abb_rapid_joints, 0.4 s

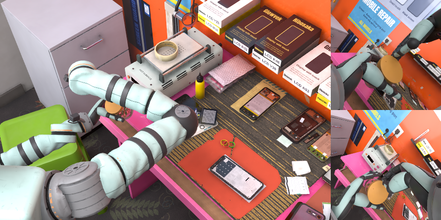R joints 70 60 -52 121 101 -140 154, 508 -221 184, 1 0 -100, 81 -59 1, 0, tips 16 46 95, 17 51 104, 4 54 104. L joints 45 -4 -45 74 -14 -11 133, 506 -244 139, 1 -100 3, -100 -1 2, 81, tips 11 13 102, 18 -89 104, 3 -90 105. Torso joints 205. Camera -422 -506 1262, 63 9 -77, 7 -100 -6
T_ROB_R: MoveAbsJ [70.5,60.0,-51.6,120.8,101.2,-139.6,153.5], vmax, fine, tool0;
T_ROB_R: g_MoveTo 0.0;
T_ROB_R: Set_thumb [15.7,45.9,95.1];
T_ROB_R: Set_index [17.2,50.8,103.8];
T_ROB_R: Set_middle [3.8,54.3,103.8];
T_ROB_L: MoveAbsJ [44.5,-4.1,-45.2,74.0,-13.7,-11.1,132.5], vmax, fine, tool0;
T_ROB_L: g_MoveTo 80.6;
T_ROB_L: Set_thumb [10.7,12.5,102.3];
T_ROB_L: Set_index [17.8,-89.0,104.3];
T_ROB_L: Set_middle [3.4,-89.5,105.3];
Set_torso [204.7];

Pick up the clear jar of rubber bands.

T_ROB_R: MoveAbsJ [70.0,60.0,-51.7,121.1,101.2,-139.2,153.6], vmax, fine, tool0;
T_ROB_R: g_MoveTo 16.1;
T_ROB_R: Set_thumb [12.8,24.7,103.1];
T_ROB_R: Set_index [17.1,52.2,104.0];
T_ROB_R: Set_middle [3.8,54.4,104.9];
T_ROB_L: MoveAbsJ [46.1,-3.6,-46.0,73.8,-12.0,-12.2,133.4], vmax, fine, tool0;
T_ROB_L: g_MoveTo 72.0;
T_ROB_L: Set_thumb [16.7,5.0,105.3];
